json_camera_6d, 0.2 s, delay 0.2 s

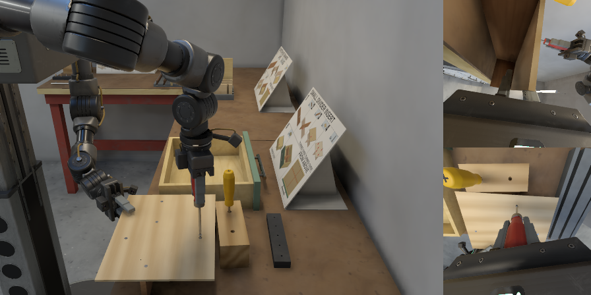R -53 106 846, 0 91 42, 29 40 -87, 27. L -244 178 996, 67 31 -68, 0 -91 -42, 22. Base. Camera 1469, 0 -91 -42
{"right": {"position": [-0.053, 0.106, 0.846], "rotation": [0.956, -0.124, 0.266, 0.293, 0.401, -0.868], "gripper": 0.027}, "left": {"position": [-0.244, 0.178, 0.996], "rotation": [0.746, -0.281, 0.604, -0.001, -0.907, -0.421], "gripper": 0.022}, "base": [0.000, 0.000, 0.000]}

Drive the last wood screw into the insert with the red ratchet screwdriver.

{"right": {"position": [-0.053, 0.112, 0.850], "rotation": [0.746, 0.283, -0.602, -0.666, 0.321, -0.674], "gripper": 0.000}, "left": {"position": [-0.243, 0.178, 0.995], "rotation": [0.745, -0.282, 0.605, 0.001, -0.906, -0.423], "gripper": 0.022}, "base": [0.000, 0.000, 0.000]}
